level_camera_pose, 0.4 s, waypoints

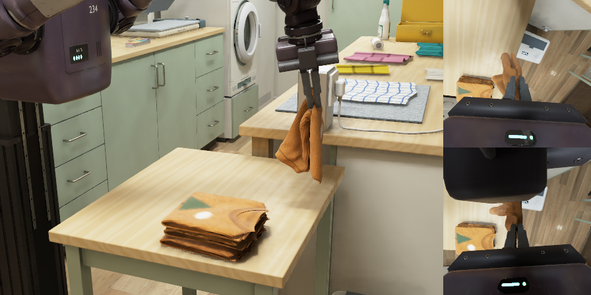R 176 247 1052, 18 98 8, 98 -17 -13, 3. L 188 247 1148, 15 98 -12, 98 -17 -13, 7. Base. Camera 494, 0 31 95, 100 1 0
R544562513518598508598483487003 L547562537515598488598483487007 B500500500

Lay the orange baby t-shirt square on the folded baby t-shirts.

R545562512519598508598482490000 L548562536516598488598482490007
